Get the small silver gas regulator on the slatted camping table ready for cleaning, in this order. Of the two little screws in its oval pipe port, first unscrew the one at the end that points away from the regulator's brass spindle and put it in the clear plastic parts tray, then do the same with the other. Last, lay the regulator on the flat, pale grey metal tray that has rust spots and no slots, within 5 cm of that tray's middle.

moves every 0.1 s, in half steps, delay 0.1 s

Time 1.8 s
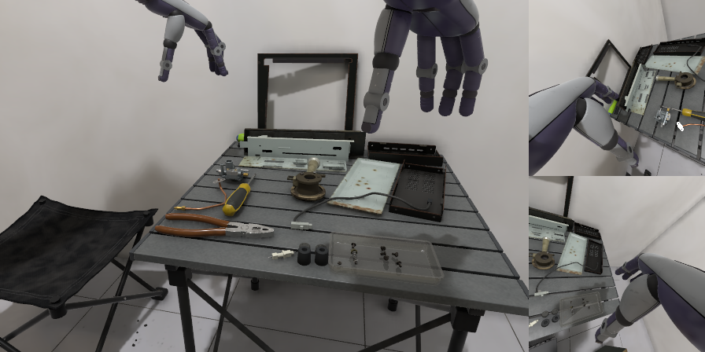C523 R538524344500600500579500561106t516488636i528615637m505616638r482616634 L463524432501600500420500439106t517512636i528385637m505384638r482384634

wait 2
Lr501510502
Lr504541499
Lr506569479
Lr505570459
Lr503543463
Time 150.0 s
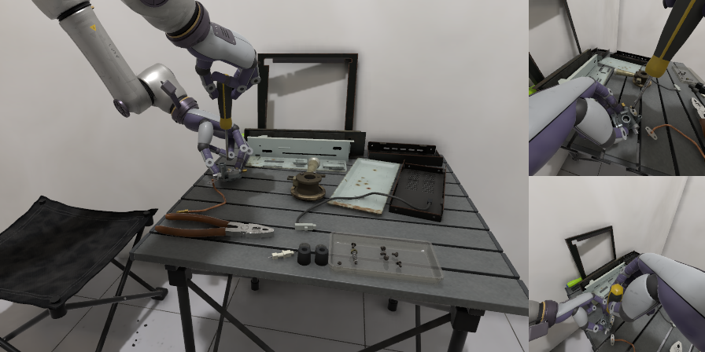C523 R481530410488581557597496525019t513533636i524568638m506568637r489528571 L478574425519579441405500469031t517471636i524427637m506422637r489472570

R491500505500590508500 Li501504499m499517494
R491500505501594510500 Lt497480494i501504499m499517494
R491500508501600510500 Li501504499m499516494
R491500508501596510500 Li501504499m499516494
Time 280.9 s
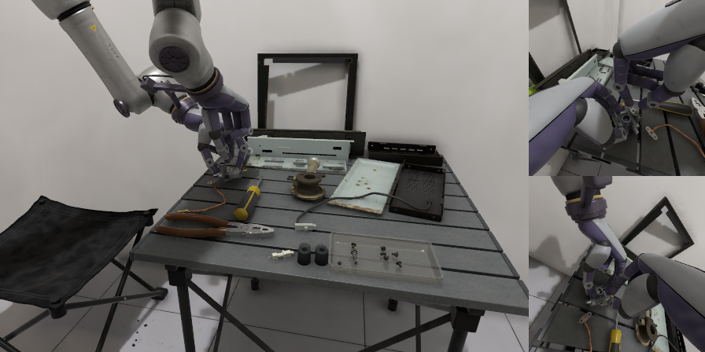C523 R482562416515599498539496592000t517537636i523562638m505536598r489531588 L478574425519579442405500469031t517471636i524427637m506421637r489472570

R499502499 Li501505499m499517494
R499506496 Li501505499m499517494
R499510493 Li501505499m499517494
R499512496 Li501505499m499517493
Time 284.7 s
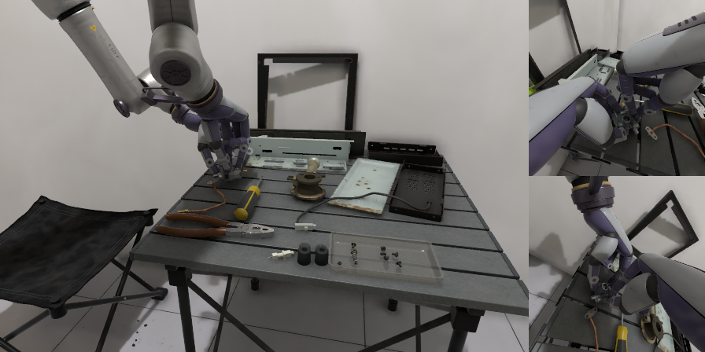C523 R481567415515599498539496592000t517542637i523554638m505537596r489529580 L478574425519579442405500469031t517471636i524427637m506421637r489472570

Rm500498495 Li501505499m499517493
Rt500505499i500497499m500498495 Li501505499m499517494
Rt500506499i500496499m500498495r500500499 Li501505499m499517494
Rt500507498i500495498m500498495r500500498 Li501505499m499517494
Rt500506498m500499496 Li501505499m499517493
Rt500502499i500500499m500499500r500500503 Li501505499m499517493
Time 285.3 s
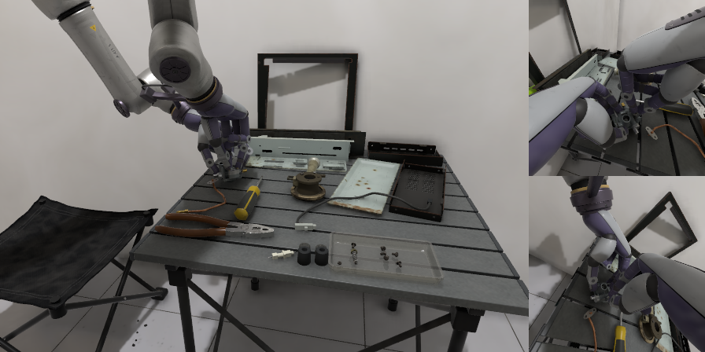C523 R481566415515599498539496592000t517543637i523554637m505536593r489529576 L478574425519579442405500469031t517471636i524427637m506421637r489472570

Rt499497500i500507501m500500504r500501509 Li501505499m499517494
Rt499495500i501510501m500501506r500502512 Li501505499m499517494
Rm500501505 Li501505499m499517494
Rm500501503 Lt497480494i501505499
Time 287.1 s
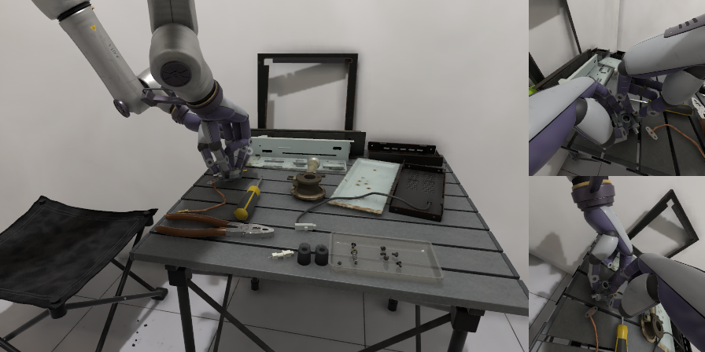C523 R481568415515599498539496592000t517538637i524564638m505536598r489531588 L478574425519579442405500469031t517471636i524427637m505421637r489472570

Li501505499m499517493
Li501505499m499517494
Rt499503500i499495500 Li501505499m499517494
Rt499504500 Lt497479494i501505499m499517494
Ri499495500 Li501505499m499517493
Rt499504500i499494500 Li501505499m499517493
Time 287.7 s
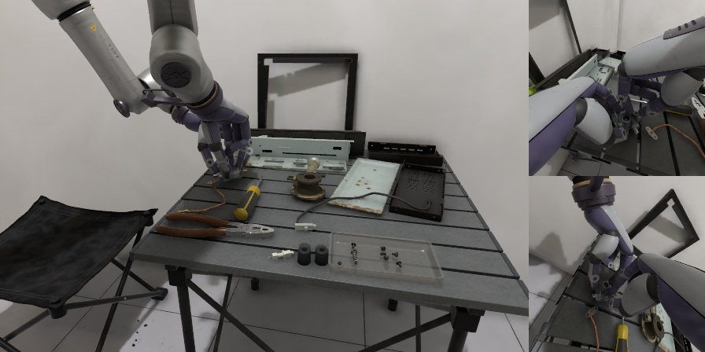C523 R481568415515599498539496592000t517539637i523561638m505536598r489531588 L478574425519579442405500469031t517471636i524427637m505421637r489472570

Rt499505500i500499500 Lt497480494i501505499m499517494
Ri500500499 Li501504499m499517494
Rt499504498i499494498m500499499 Li501504499m499517494
Rt500508497i499490496m500498496r500499496 Li501504499m499517494
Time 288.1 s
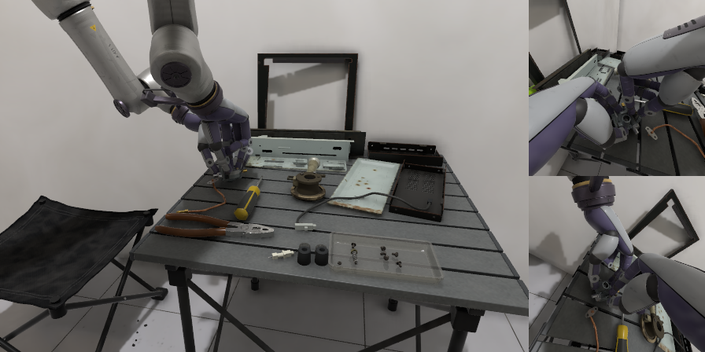C523 R481568415515599498539496592000t517540638i523560639m505537599r489531588 L478574425519579442405500469031t517471636i524427637m506421637r489472570

Rt499505498i499492498m500498495r500498495 Li501505499m499517494
Rm500498495 Lt497479494i501505499m499517493
Rt500506498m500498495r500499495 Li501505499m499517493
Rm500498495r500499495 Li501505499m499517494
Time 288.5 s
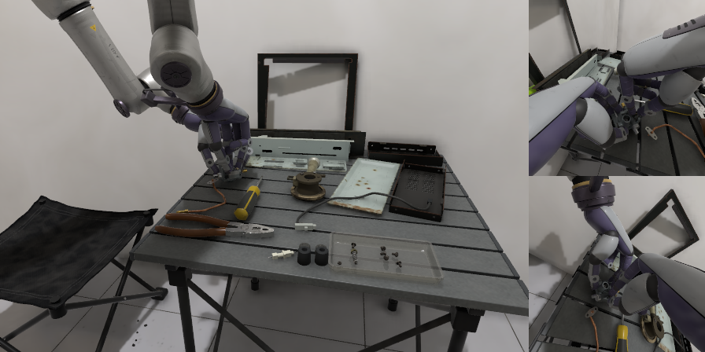C523 R481568415515599498539496592000t517541637i523558639m505536597r489529584 L478574425519579441405500469031t517471636i524427637m506421637r489472570

Rm500498495 Li501505499m499517494
Rm500498495r500500496 Li501504499m499517494
Rm500498495 Lt497480494i501504499m499517494
R500500500i500493497m500498495r500500497 Li501504499m499517494
R500498500m500498495 Li501504499m499517494
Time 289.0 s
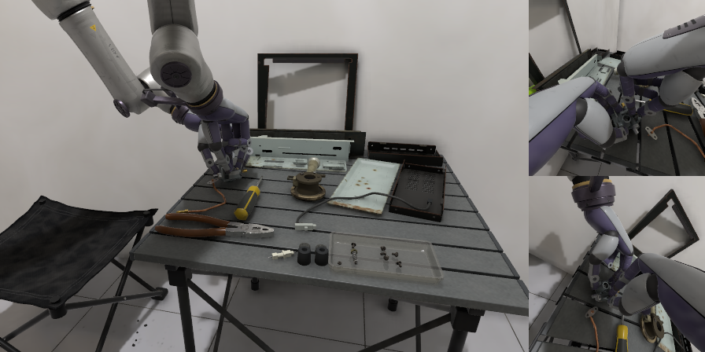C523 R481568415515599498539496592000t517541637i523558639m506536594r489528577 L478574425519579442405500469031t517471636i524427637m505421637r489472570

Rm500498495r500500498 Li501505499
R500498500t500506499m500498495r500500498 Li501505499m499517493
Rt500506498i500495498m500498495r500500498 Li501505499m499517493
Ri500495498m500498495 Li501505499m499517494
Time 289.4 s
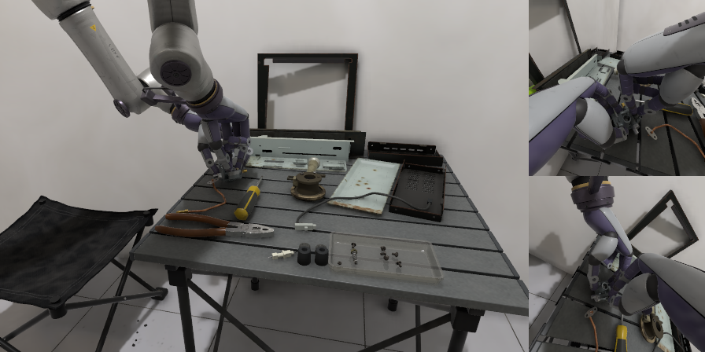C523 R481567415515599498539496592000t517543636i523555637m506535592r489528575 L478574425519579441405500469031t517471636i524427637m505421637r489472570

Rt500506498i500494498m500498495r500500498 Li501505499m499517494
Rr500500497 Li501505499m499517494
Rm500499495 Li501504499m499517494
Rm500499496r500500499 Li501504499m499517494
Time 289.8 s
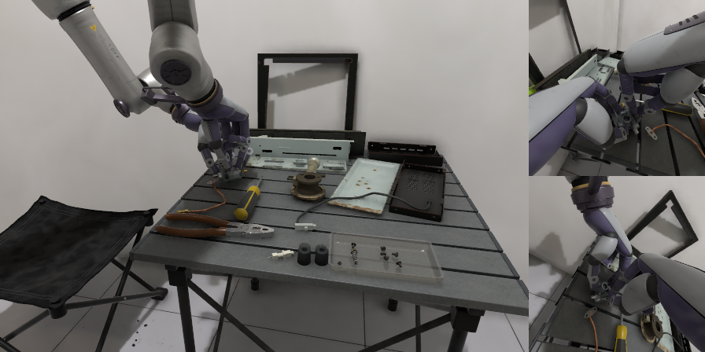C523 R481567415515599498539496592000t517543636i523554638m506533589r489528572 L478574425519579441405500469031t517471636i524427637m505421637r489472570

Rt500502499i500499499m500500501r500500506 Li501504499m499517494
Rt499498500i500506500m500501504r500501512 Li501504499m499517494
Rt499495501i501509501r500501513 Li501505499
Ri501509501m500501504r500502510 Li501505499m499517493
R500500500r500502507 Li501505499m499517493
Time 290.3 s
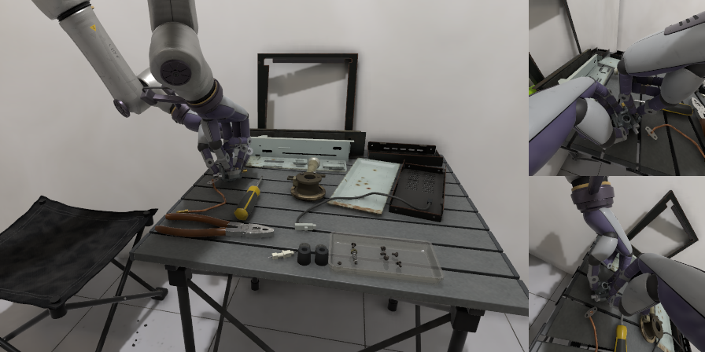C523 R481567415514599498539496592000t518542636i523559638m505534590r489529582 L478574425519579442405500469031t517471636i524427637m505421637r489472570

Rt499498500i500502500m500501504 Li501505499m499517493
Rr500501502 Li501505499m499517494
Ri500499500m500501504 Li501505499m499517494
Rm500501504 Li501505499m499517494
Rm500502504 Li501505499m499517494
Li501505499m499517494
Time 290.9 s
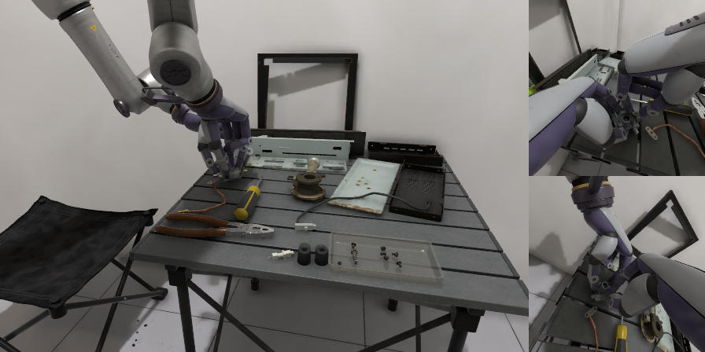C523 R481567415515599498539496592000t518538637i524564638m505535596r489531589 L478574425519579441405500469031t517471636i524427637m506421637r489472570

Rm500502504 Lt496480494i501505499m499517494
Rm500501503 Li501505499m499517493
R501502499 Li501504499
Rm500500501 Li501504499m499517494
R503504500 Li501504499m499517494
R503506500 Li501505499m499517494
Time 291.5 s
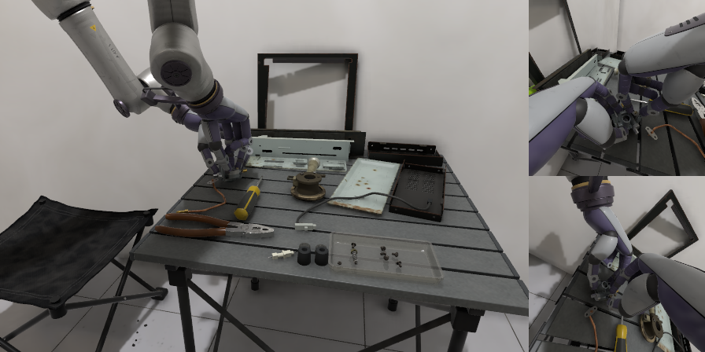C523 R481567415515599498539496592000t517538637i524564638m505536598r489531589 L478574425519579441405500469031t517471636i524427637m505421637r489472570

R503506500 Lt497479494i501505499m499517493
R500504500 Li501505499m499517493
R500504500 Li501505499m499517493
Li501505499m499517494
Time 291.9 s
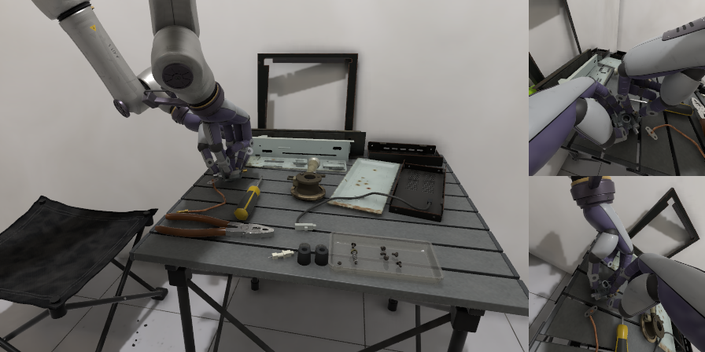C523 R482568415515599498539496592000t517538637i524564638m505536598r489531589 L478574425519579441405500469031t517471636i524427637m505421637r489472570

Li501505499m499517494
Li501505499m499517494
Lt496480494i501505499m499517494
Li501505499m499517494
Rt499504500i499495500 Li501505499m499517494
Rt499505500i499494500 Li501504499m499517494
Rt499505500i499494500 Li501504499m499517494
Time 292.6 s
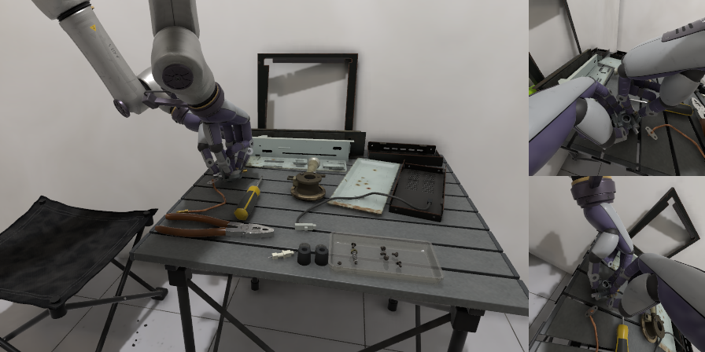C523 R482568415515599498539496592000t517539637i523562639m506536598r489531589 L478574425519579441405500469031t517471636i524427637m505421637r489472570

Rt499506500i499494499 Li501504499m499517494
Rt499505499 Li501504499
Rt499506498i499493498m500499499r500499499 Li501505499m499517493
Rt500509496i499490496m500498495r500498495 Li501505499m499517493
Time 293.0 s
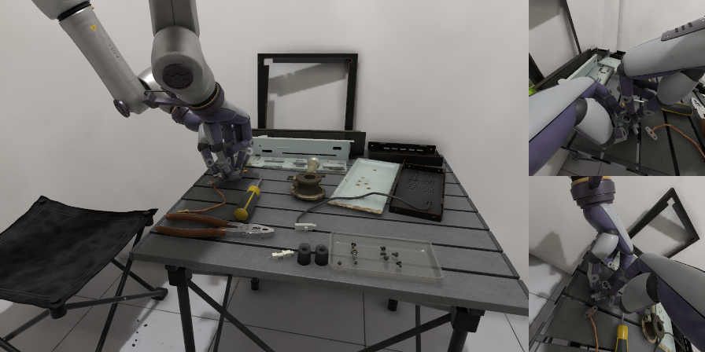C523 R482568415515599499539496592000t518540638i523559639m505537599r489531589 L478574425519579441405500469031t517471636i524427637m506421637r489472570

Rt500509497i499489496 Li501505499m499517493
Rt500510497i499489496m500498495r500499495 Li501504499m499517494
Rm500498495r500499495 Li501504499m499517494
Rr500499495 Li501504499m499517494
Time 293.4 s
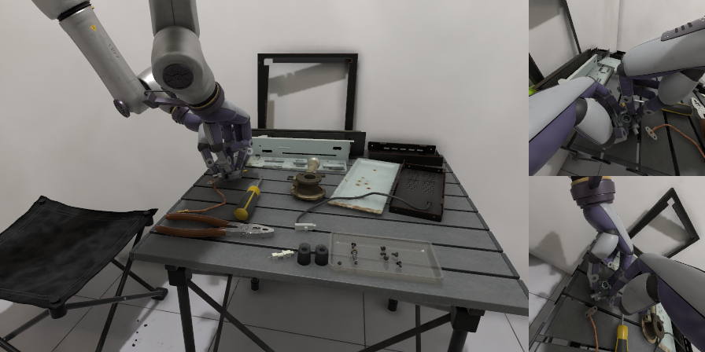C523 R482568415515599499539496592000t517541637i523557639m505537596r489529583 L478574425519579441405500469031t517471636i524427637m505421637r489472570

Rm500498495r500499495 Li501504499m499517494
Rm500498495r500499495 Li501504499m499517494
Rt501506499i500494498m500499497r500500498 Li501505499m499517493
Rt500501500i500499500m500499500r500500502 Li501505499m499517493
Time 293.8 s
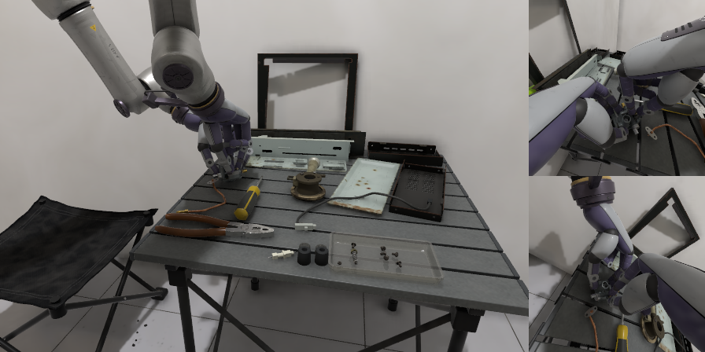C523 R482568415515599499539496592000t517541637i523557639m506536595r489528577 L478574425519579441405500469031t517471636i524427637m505421637r489472570

Rt500499500i500501500m500500501 Lt497479494i501505499m499517493
Rt500499500i500501500 Li501505499m499517494
Rt499498499i500502499 Li501505499m499517494
Rt499498499i500503499 Li501505499m499517494
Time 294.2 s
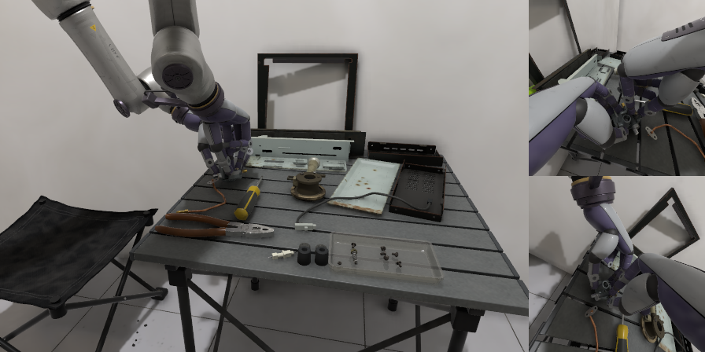C523 R482568415515599498539496592000t517539638i523559639m505537596r489528579 L478574425519579441405500469031t517471636i524427637m506422637r489472570

Rt499496499i501509499r500501503 Lt496480494i501505499m499517494
Rt499497500i500507499m500500501r500502506 Li501504499m499517494
Rt499500500m500500502r500502507 Li501504499m499517494
Rt500502500i500502499 Li501504499m499517494
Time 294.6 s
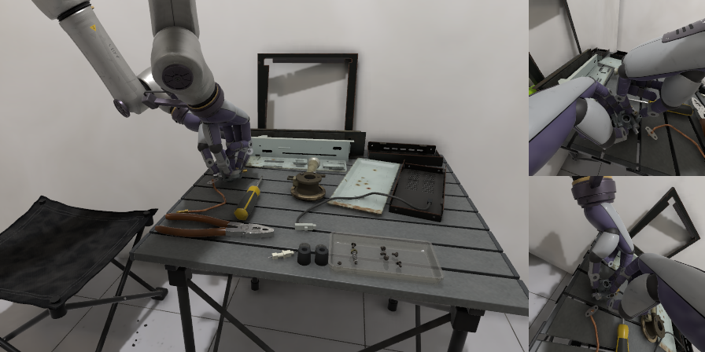C523 R482568415514599498539496592000t517536637i524566638m506536597r489529583 L478574425519579442405500469031t517471636i524427637m506421637r489472570

Rr500501503 Li501504499m499517494
Ri500498500m500500501r500501502 Li501504499
Li501505499m499517493
Ri500498501 Li501505499m499517493
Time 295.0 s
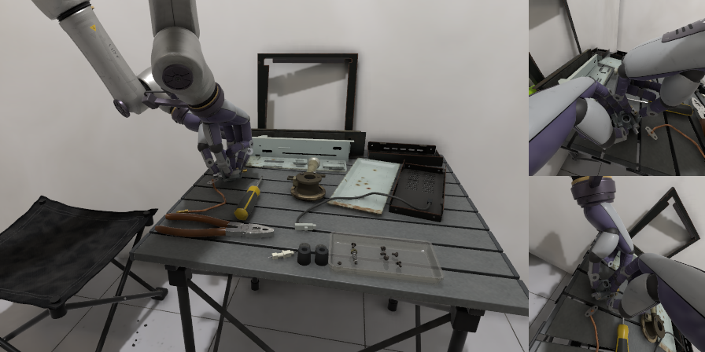C523 R482568415515599498539496592000t517537637i524566637m506536598r489531588 L478574425519579441405500469031t517471636i524427637m505421637r489472570

Ri500499501 Lt497479494i501505499m499517493
Li501505499m499517494
Ri500499500 Li501505499m499517494
Li501505499m499517494
Li501505499m499517494
Li501505499m499517494
Lt496480494i501505499m499517493
Li501505499
Li501505499m499517494
R499500501 Li501505499m499517494
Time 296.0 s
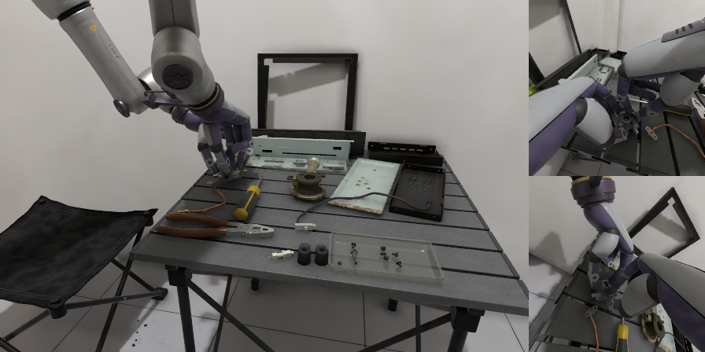C523 R482568415515599498539496592000t517537637i524564638m506536598r489531588 L478574425519579441405500469031t517471636i524427637m506422637r489472570

R497500503 Li501505499m499517494
Li501504499m499517494
Li501504499m499517494
Li501504499m499517494
Li501505499m499517493
Li501505499m499517493
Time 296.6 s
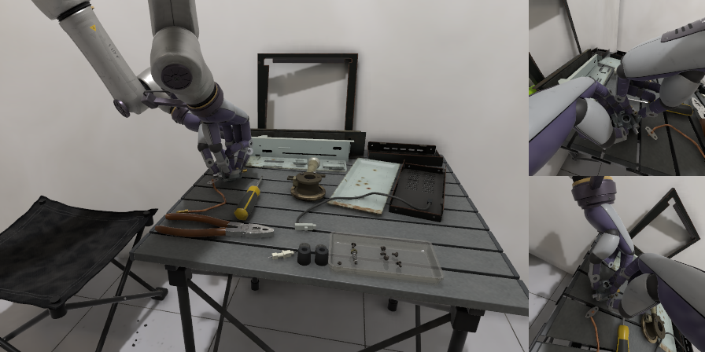C523 R481568415515599498539496592000t517537637i524564638m506537598r489531588 L478574425519579441405500469031t517471636i524427637m505421637r489472570

Rt500504500i500496500 Lt497479494i501505499m499517493
Rt500505500 Li501505499m499517494
Ri500495500 Li501505499m499517494
Rt499506500i499495500 Li501505499m499517494
Ri499495500 Li501505499m499517494
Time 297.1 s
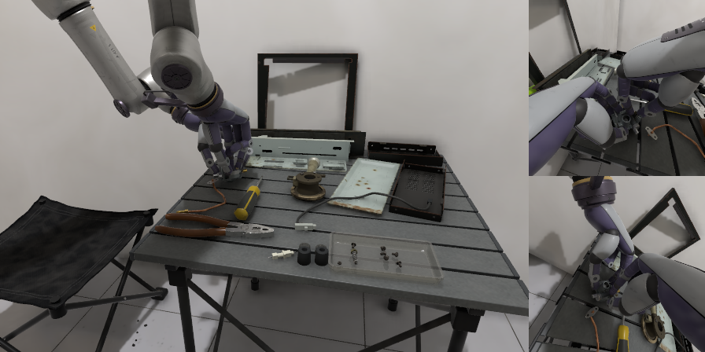C523 R481568415515599498539496592000t517539637i523560638m505537599r489531588 L478574425519579441405500469031t517471636i524427637m506421637r489472570

Rt500504499i500497499 Li501505499m499517494
Rt500508497i500494497m500498496r500499497 Lt496480494i501505499m499517494
Rt500512495i499491495m500498495r500498495 Li501505499m499517494
Rm500498495 Li501504499m499517494
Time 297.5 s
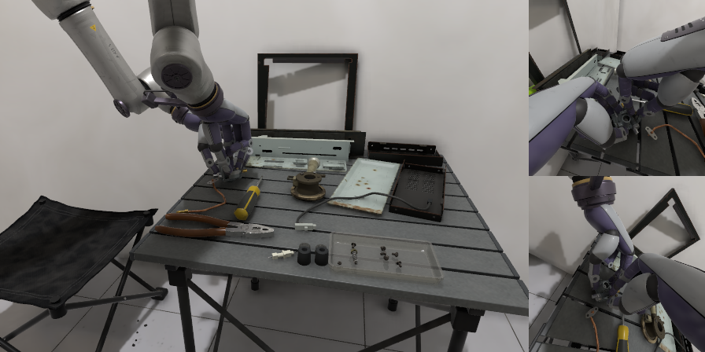C523 R481568415515599498539496592000t517540637i523558638m505537598r489530587 L478574425519579441405500469031t517471636i524427637m505421637r489472570

Rt500512496i499490496m500498495r500499495 Li501504499m499517494
Rt501511497m500498495r500499495 Li501504499m499517494
Rm500498495r500499495 Li501504499
Rm500498495r500499495 Li501505499m499517493
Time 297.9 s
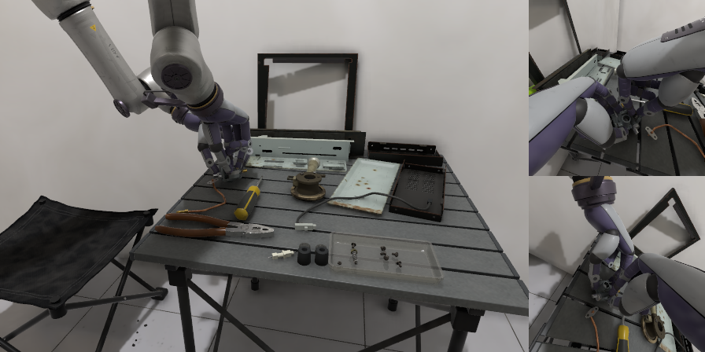C523 R481568415515599498539496592000t517541637i523558638m505537596r489529580 L478574425519579441405500469031t517471636i524427637m506421637r489472570

Rm500498495r500499495 Li501505499m499517493
Rm500498495r500499495 Li501505499m499517493
Rm500498495r500500495 Lt497479494i501505499m499517494
Li501505499m499517494
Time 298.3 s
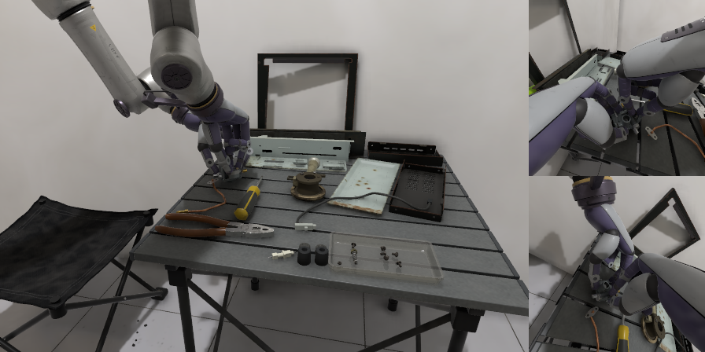C523 R481568415515599498539496592000t517541637i523558638m506536594r489527574 L478574425519579441405500469031t517471636i524427637m506422637r489472570

R500500500 Li501505499m499517494
R500498500m500498495r500500498 Li501505499m499517494
R500496500 Lt496480494i501505499m499517494
R500494500 Li501505499m499517494
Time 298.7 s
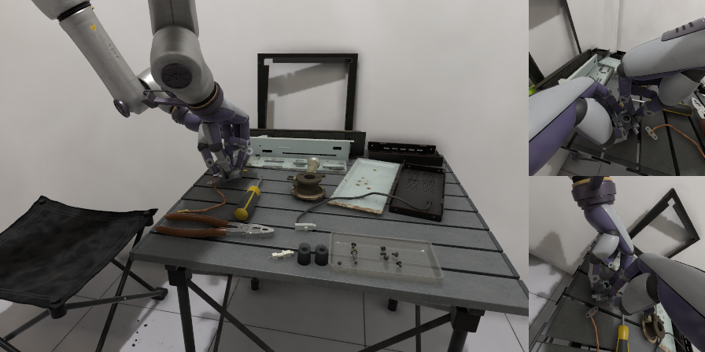C523 R481568415515599498539496592000t517541637i523558638m505536592r489528571 L478574425519579441405500469031t517471636i524427637m506421637r489472570

Rm500498495 Li501505499m499517494
Li501504499
Li501504499
Rm500499495 Li501504499
Li501505499
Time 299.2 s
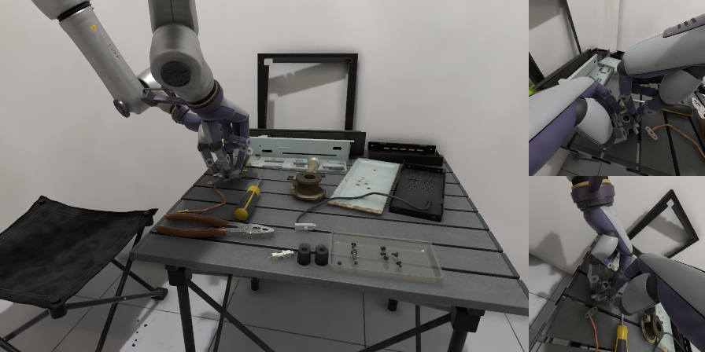C523 R481567415515599498539496592000t517541637i523558638m506535590r489528570 L478574425519579441405500469031t517471636i524427637m505421637r489472570

R500498500 Li501505499m499517493
R500494500t502511497m500499495 Li501505499m499517493
R501488501 Li501505499m499517493
R500480500 Li501505499m499517494
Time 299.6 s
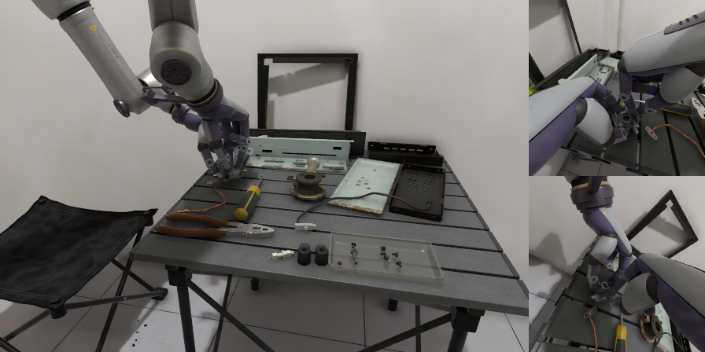C523 R481566415515599498539496592000t516542637i523558638m505535588r489528570 L478574425519579441405500469031t517471636i524427637m505422637r489472570

R500472500m500499495 Lt497479494i501505499m499517494
R503466497 Li501505499m499517494
R510464491 Li501505499m499517494
R519466477m500499496 Li501505499m499517493
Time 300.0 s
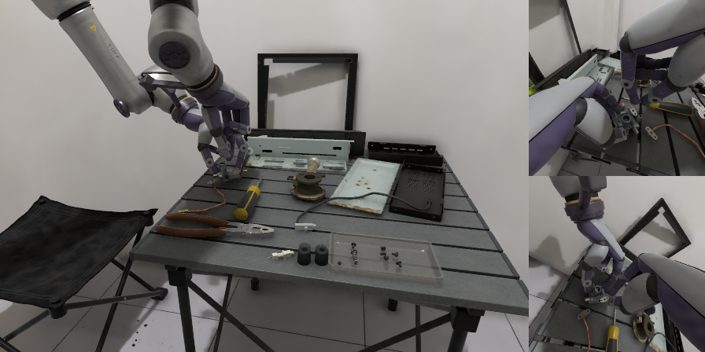C523 R482560414515599499539496592000t516542637i523558638m505534584r489528570 L478574425519579441405500469031t517471636i524427637m505421637r489472570

R531472463 Lt496480494i501505499m499517493
R543480452500502500500 Li501505499m499517494
R554488443500504500500t503510497m500499496 Li501505499m499517494
R558494436500508500500 Li501505499m499517494
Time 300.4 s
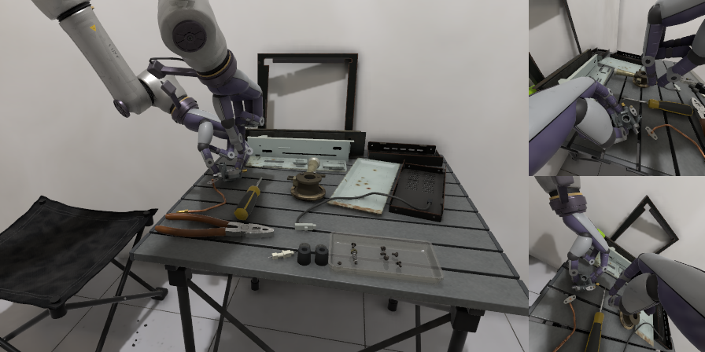C523 R490554406515599499540495592000t516542637i523558638m506534582r489528570 L478574425519579441405500469031t517471636i524427637m505422637r489472570

R561500433499510499500 Li501505499m499517494
R561504433499512499500 Li501504499m499517494
R563506432500512500500 Li501504499m499517494
R561506431500512500500 Li501504499
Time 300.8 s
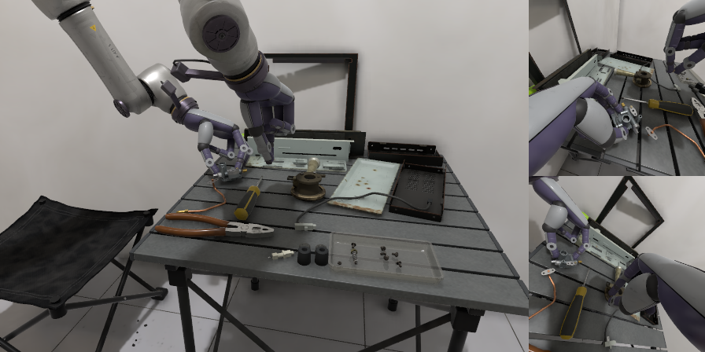C523 R503554391515599498547495588000t516542637i523558638m506533581r489528570 L478574425519579441405500469031t517471636i524427637m505421637r489472570

R561504431499514499500 Li501505499m499517493
R563506432497514500500 Li501505499m499517493
R564506431500512500500 Li501505499m499517493
R561506431500512500500 Lt497479494i501505499m499517494
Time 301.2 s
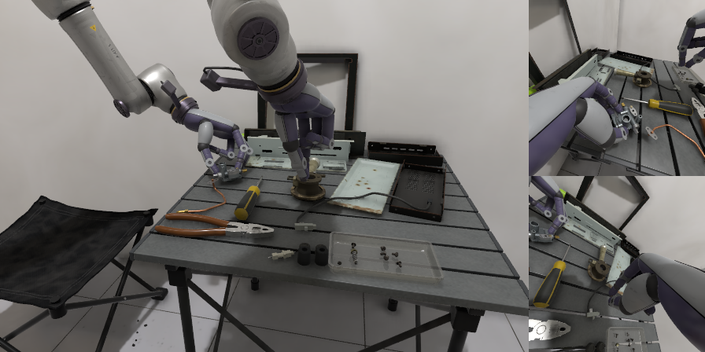C523 R517555375514599496555495583000t516542637i523558638m506533581r489528570 L478574425519579441405500469031t517471636i524427637m505422637r489472570

R561506431499512499500 Li501505499m499517494
R561506433499512499500 Li501505499m499517494
R558510436499512499500 Li501505499m499517494
R551514446500508500500t504511497m500499497 Li501505499m499517494
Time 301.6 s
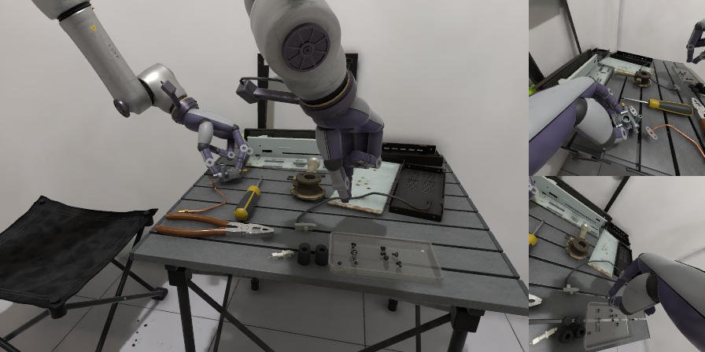C523 R530557360514599495563495578000t516542637i523558638m506533581r489528570 L478574425519579441405500469031t517471636i524427637m506421637r489472570

R542518454500504500500 Li501505499m499517493
R534522460 Lt496480494i501505499m499517493
R528524469499502499500 Li501505499m499517494
R522520477 Li501505499m499517494
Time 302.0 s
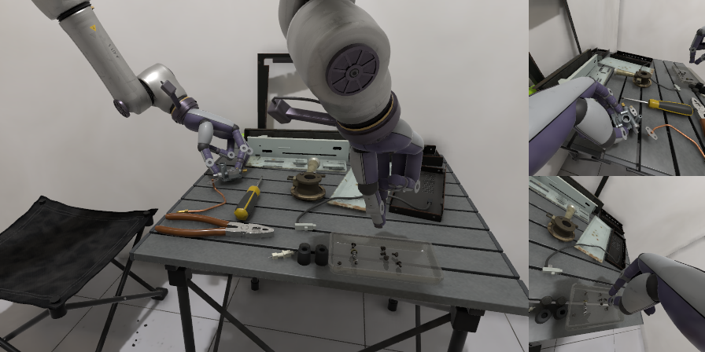C523 R538561350514599494565495576000t517542637i523558638m506533581r489528570 L478574425519579441405500469031t517471636i524427637m505422637r489472570

R515512484 Li501505499m499517494
R506506492 Li501505499m499517494
Li501505499m499517494
Li501504499m499517494
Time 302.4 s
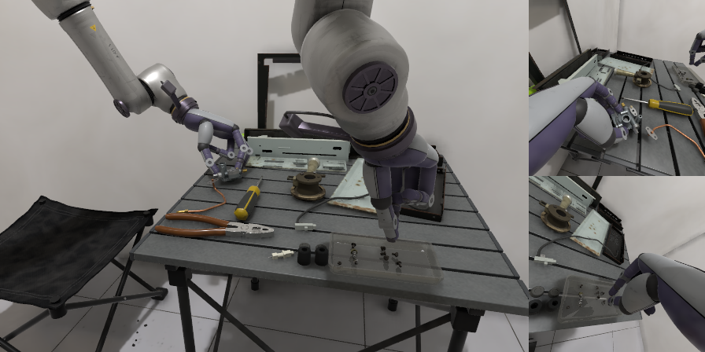C523 R541563347514599494565495576000t517542637i523558638m506533581r489528570 L478574425519579441405500469031t517471636i524427637m505421637r489472570

Li501504499
R499502501500502500500 Li501504499
R497504500501510501500 Li501505499
R497508497501520501500 Li501505499m499517493
R496512496500530500500 Li501505499m499517493
R496514496499536499500 Li501505499m499517493
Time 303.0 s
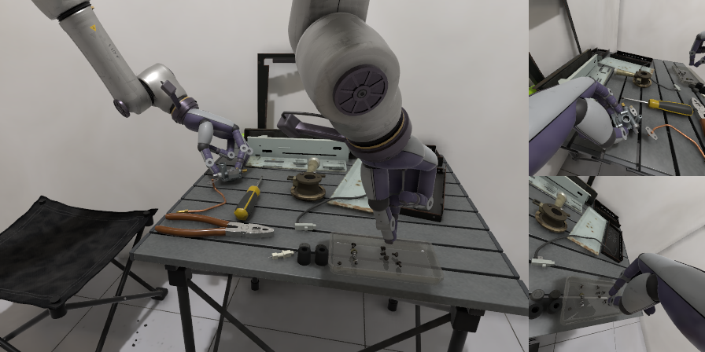C523 R540564347513599493571495570000t517542637i523558638m506533581r489528570 L478574425519579441405500469031t517471636i524427637m505421637r489472570

R494514497499536499500 Lt497479494i501505499m499517494
R493516495499536501500 Li501505499m499517494
R495516494499538501500 Li501505499m499517494
R496518496500534500500 Li501505499m499517494
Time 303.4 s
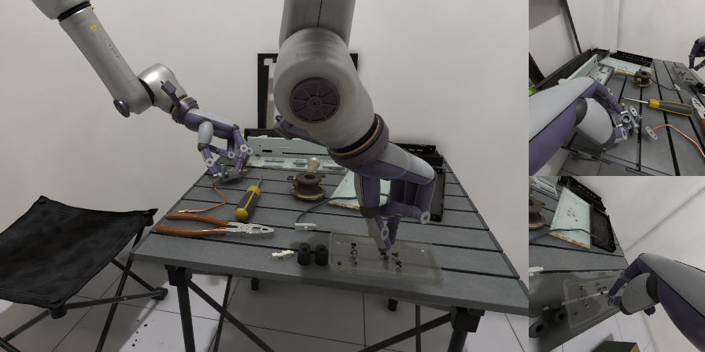C523 R539567346511599490587495548000t517542637i523558638m506533581r489528570 L478574425519579441405500469031t517471636i524427637m506421637r489472570

R497522497500524500500 Li501505499m499517494
R497524497499516499500 Lt496480494i501505499m499517493
R499524499499508499500 Li501505499
R499522501 Li501505499m499517494
